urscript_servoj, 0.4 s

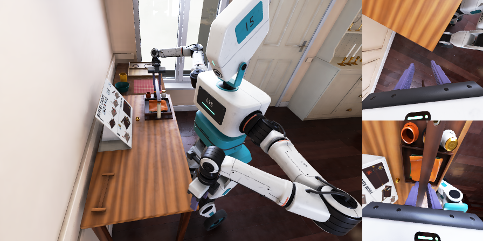R joints 71 123 -86 88 -52 89 67, 166 -582 162, 14 46 -88, -96 29 0, 25. L joints 116 70 -110 130 -80 88 -12, 340 280 178, 0 0 -100, -94 -33 0, 55. Torso joints 331. Base. Camera 601 499 837, -41 -65 -64, -88 47 9
servoj([1.2398, 2.1535, -1.5080, 1.5328, -0.9073, 1.5516, 1.1762]) # right
rq_move(205) # right
servoj([2.0234, 1.2142, -1.9197, 2.2632, -1.4029, 1.5341, -0.2150]) # left
rq_move(145) # left
set_torso([0.331])
set_base([0.000, 0.000, 0.0000])

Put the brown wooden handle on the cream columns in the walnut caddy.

servoj([1.2422, 2.1484, -1.5374, 1.5322, -0.9069, 1.5263, 1.1632]) # right
rq_move(254) # right
set_base([0.000, 0.000, -0.0003])
